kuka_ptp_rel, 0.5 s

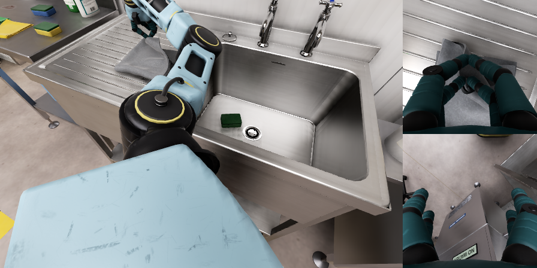R joints 145 54 -126 110 -59 91 136, 418 -242 1033, 0 0 -100, 0 100 0, 112, tips 19 -66 131, 19 66 131, -19 66 131, -19 -66 131. L joints 75 52 74 74 132 98 -143, 140 816 984, 22 41 -88, 88 -47 0, 0, tips 18 3 132, 19 -7 133, -19 -13 131, -19 3 131. Torso joints 609. Camera 77 71 1301, 20 56 -80, 94 -34 0

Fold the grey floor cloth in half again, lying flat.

L: PTP_REL {A1 -2.06, A2 -0.52, A3 5.19, A4 2.37, A5 -1.07, A6 -3.30, A7 -1.06}
